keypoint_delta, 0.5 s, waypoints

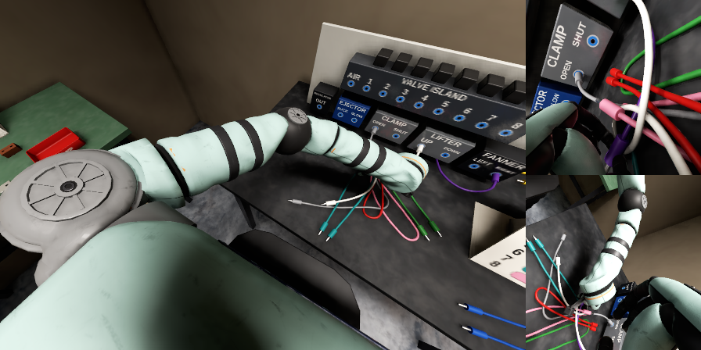R 396 248 77, 24 94 25, -72 0 70, 13, tips 14 22 90, 14 58 91, 5 36 62. L 299 526 318, -30 94 18, -38 5 -92, 3, tips 15 -27 90, 15 -48 92, 5 -38 53. Base. Head 30 56. Camera 539, -4 87 49, 100 5 0

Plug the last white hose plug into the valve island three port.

R500500500497500503503500497t500500500i500500500m500500500 L500500500499500495502500504t500502500i500499500m500500500 B500500500
